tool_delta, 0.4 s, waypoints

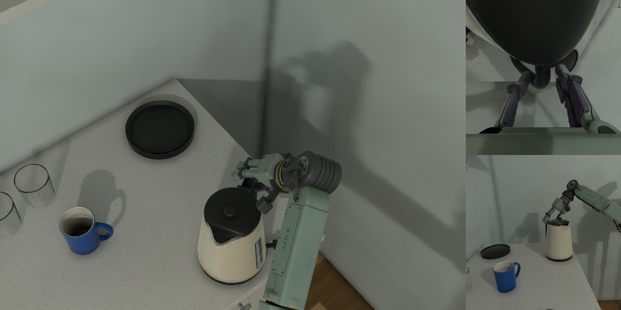R 51 1125 713, -46 78 44, -74 -60 30, 48. Camera 1306, 1 82 57, 100 -1 0

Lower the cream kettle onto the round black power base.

R500499500501498502500
